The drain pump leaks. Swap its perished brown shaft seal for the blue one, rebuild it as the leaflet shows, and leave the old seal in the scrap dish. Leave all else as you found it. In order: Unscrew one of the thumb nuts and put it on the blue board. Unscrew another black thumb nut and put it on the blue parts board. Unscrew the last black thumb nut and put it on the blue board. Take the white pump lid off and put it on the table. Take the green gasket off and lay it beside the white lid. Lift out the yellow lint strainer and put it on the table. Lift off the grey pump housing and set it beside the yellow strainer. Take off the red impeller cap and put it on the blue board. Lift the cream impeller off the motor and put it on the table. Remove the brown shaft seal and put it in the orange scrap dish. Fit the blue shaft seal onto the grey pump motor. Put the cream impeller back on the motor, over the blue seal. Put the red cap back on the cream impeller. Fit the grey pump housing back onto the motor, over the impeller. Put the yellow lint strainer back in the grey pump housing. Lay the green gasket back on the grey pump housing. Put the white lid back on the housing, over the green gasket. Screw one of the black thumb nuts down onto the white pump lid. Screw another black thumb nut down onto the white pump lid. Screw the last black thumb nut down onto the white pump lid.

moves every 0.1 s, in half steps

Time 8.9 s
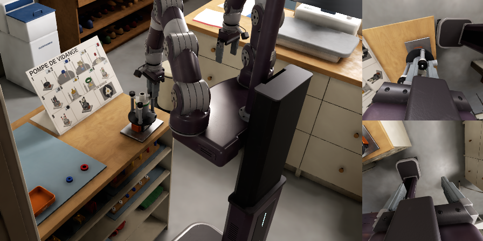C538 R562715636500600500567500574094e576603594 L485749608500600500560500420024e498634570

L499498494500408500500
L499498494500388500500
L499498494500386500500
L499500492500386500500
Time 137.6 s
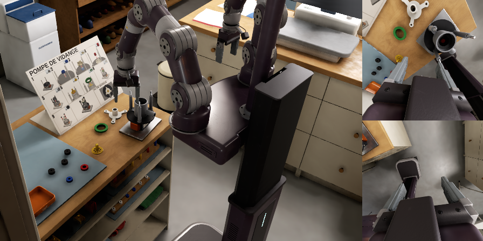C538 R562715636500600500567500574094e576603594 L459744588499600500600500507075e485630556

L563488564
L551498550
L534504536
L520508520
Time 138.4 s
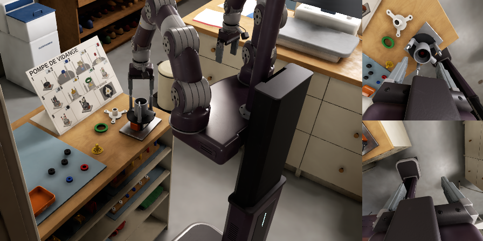C538 R562715636500600500567500574094e576603594 L473744603500600500600500508075e492633563

hold
hold
hold
L498498496
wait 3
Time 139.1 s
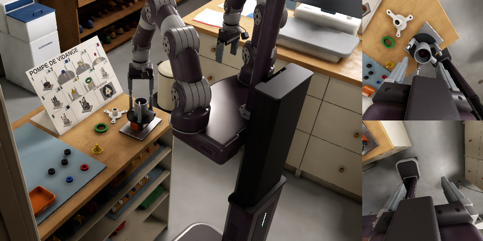C538 R562715636500600500567500574094e576603594 L472744603500600500600500508075e492633563

L500510500
L500524502500502500500
L500544500
L500560496
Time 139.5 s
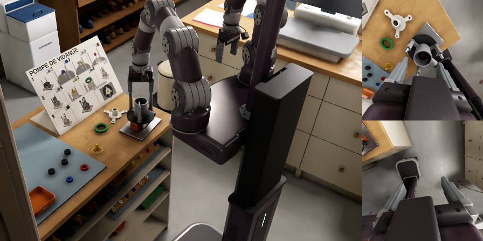C538 R562715636500600500567500574094e576603594 L472749603500600500600500507075e491636565

L500560496
L500550496
L500532496
L500516500
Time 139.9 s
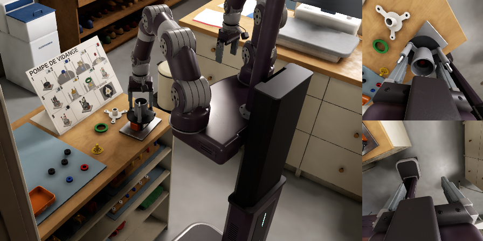C538 R562715636500600500567500574094e576603594 L472760603500600500600500507075e489644568

hold
L500500498
L500498498500500500460
L500498498500500500460
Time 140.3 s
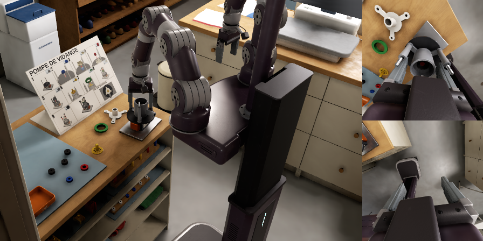C538 R562715636500600500567500574094e576603594 L472761603500600500600500507075e489645569

L500498498500500500460
L500500496500500500490
L500500496500500500490
L500500496500500500490
hold
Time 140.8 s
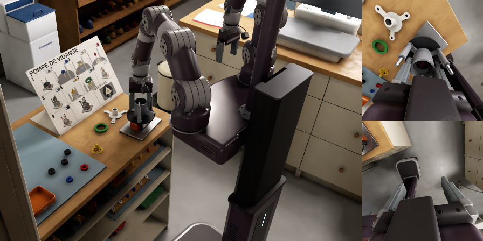C538 R562715636500600500567500574094e576603594 L472761603500600500600500507056e489645569

hold
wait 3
L500482498
L500460498
L498430498
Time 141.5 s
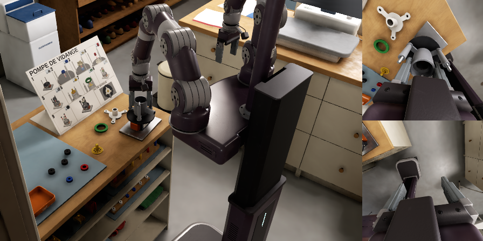C538 R561715636500600500567500574094e576603594 L472757603500600500600500507056e489642568

L498410496
L500400496
L500404496
L500428498
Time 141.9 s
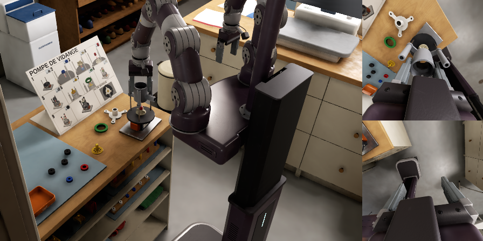C538 R562715636500600500567500574094e576603594 L472738603499600500600501507056e493629561

L500456498
L500478498
hold
hold
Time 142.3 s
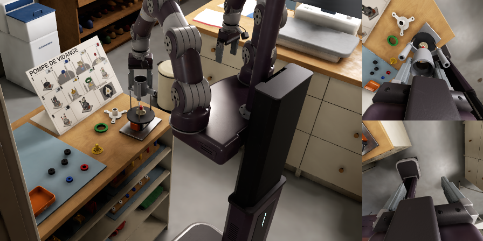C538 R561715636500600500567500574094e576603594 L472732603500600500600500507056e494626559

hold
L490486483
L476478465
L458482441
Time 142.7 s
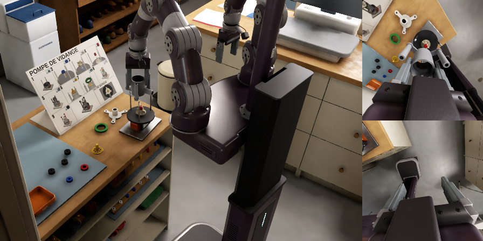C538 R562715636500600500567500574094e576603594 L470730600500600500600500507056e493624556

L445492421
L438502412500500500500
L440512413500502500500
L445534419
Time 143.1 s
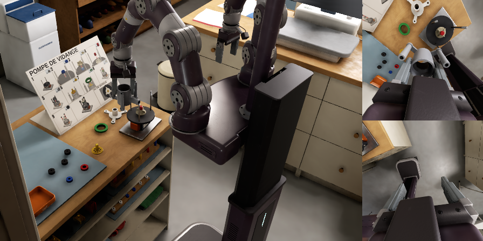C538 R561715636500600500567500574094e576603595 L456731581501600501600499506056e486621547

L450558428
L460580447
L470594464
L480604478500502502500
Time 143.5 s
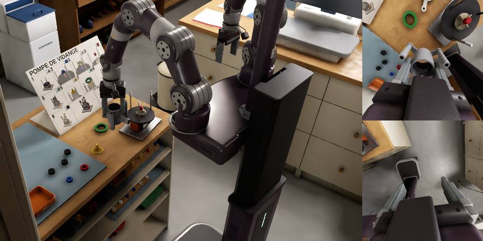C538 R561715636500600500567500574094e576603594 L448749571501600500600499506056e475630546

L490608485
L497608494
L502604498
L502584500
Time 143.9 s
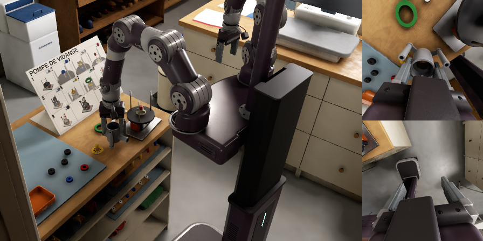C538 R561715636500600500567500574094e576603594 L447772570501600500600499506056e467648552

L502562498
L502536498
L502518498500500500519
L502506498
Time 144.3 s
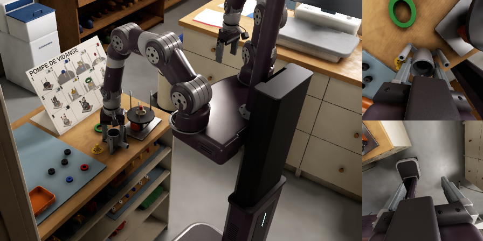C538 R562715636500600500567500574094e576603594 L447778570500600500600500505071e466656553

hold
hold
hold
hold
